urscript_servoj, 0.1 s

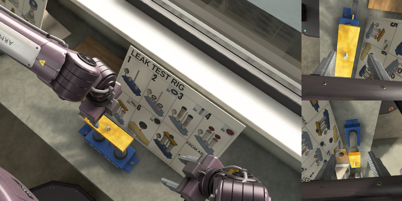R joints -6 105 22 114 -73 50 42, 398 -282 266, 1 59 -81, -100 2 0, 64. L joints 133 8 -108 102 -69 37 99, 407 -33 241, 4 0 -100, 100 6 4, 64. Torso joints 693. Base. Camera 196 -275 970, 40 21 -89, 61 -79 10
servoj([-0.1048, 1.8367, 0.3772, 1.9828, -1.2781, 0.8756, 0.7281]) # right
rq_move(107) # right
servoj([2.3281, 0.1330, -1.8833, 1.7842, -1.2062, 0.6516, 1.7199]) # left
rq_move(106) # left
set_torso([0.693])
set_base([0.000, 0.000, 0.0000])

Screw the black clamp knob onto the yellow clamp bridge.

servoj([-0.1060, 1.8382, 0.3779, 1.9825, -1.2772, 0.8759, 0.7291]) # right
servoj([2.3181, 0.2300, -1.9258, 1.7984, -1.2333, 0.6407, 1.7184]) # left
set_base([0.000, 0.000, 0.0001])
